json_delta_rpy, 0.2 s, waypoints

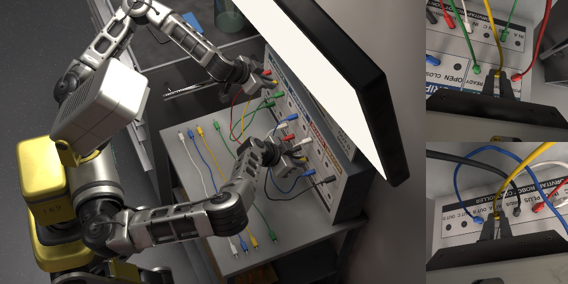R 612 -63 109, 74 8 -67, -10 99 1, 12. L 595 156 209, 74 7 -67, -10 99 0, 12. Base. Camera 123 -915 1603, 15 54 -83, 96 -28 -1

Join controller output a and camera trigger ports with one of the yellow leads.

{"right": {"position": {"x": 13.8, "y": 1.2, "z": -1.2}, "rotation": {"roll": 0.0, "pitch": -1.1, "yaw": 0.1}, "grip": 0.00}, "left": {"position": {"x": 0.9, "y": -0.7, "z": -0.1}, "rotation": {"roll": -0.1, "pitch": 0.0, "yaw": -0.2}, "grip": 0.00}, "base": {"forward": -0.1, "left": 0.0, "turn_left": 0.0}}
